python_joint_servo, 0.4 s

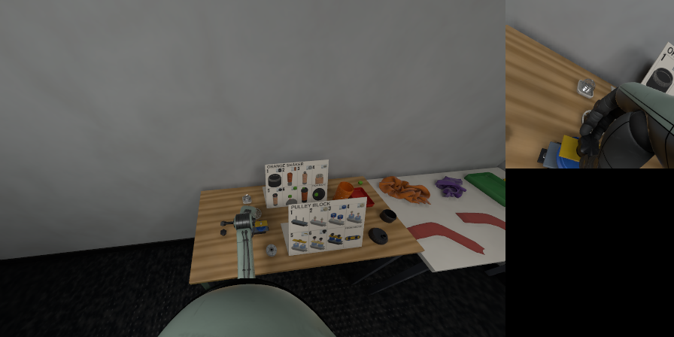R joints 0 1 102 -8 -67 14, 590 -4 109, 0 0 -100, 98 -22 0, 26, tips 12 34 147, 31 76 149, 9 82 149, -13 52 68. Torso joints 841. Base. Head -5 43. Camera 112 -5 976, 72 -6 -69, -8 -100 0
arm.servo_j([-0.005, 0.018, 1.776, -0.142, -1.166, 0.241])
arm.gripper.move(0.026)
arm.move_thumb(0.012, 0.034, 0.147)
arm.move_index(0.031, 0.076, 0.149)
arm.move_middle(0.009, 0.082, 0.149)
arm.move_ring(-0.013, 0.052, 0.068)
torso.move(0.841)
base.move(0.000, 0.000, 0.000)
head.move(-0.080, 0.758)

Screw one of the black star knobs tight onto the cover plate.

arm.servo_j([-0.002, 0.022, 1.776, -0.152, -1.173, 0.250])
arm.gripper.move(0.027)
arm.move_thumb(0.012, 0.032, 0.148)
arm.move_index(0.031, 0.077, 0.149)
arm.move_middle(0.009, 0.083, 0.149)
arm.move_ring(-0.013, 0.051, 0.068)
